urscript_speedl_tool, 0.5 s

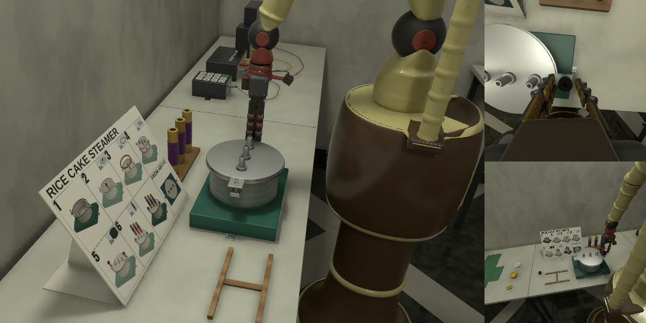R 71 588 1166, -1 100 0, 7 0 100, 45. Base. Camera 760, 3 51 86, 100 -6 0

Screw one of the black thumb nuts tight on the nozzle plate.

speedl(in_tool([0.000, -0.001, 0.000, 0.01, 0.00, -0.84]), a=5)
rq_move(168)
set_base([0.000, 0.000, 0.000])
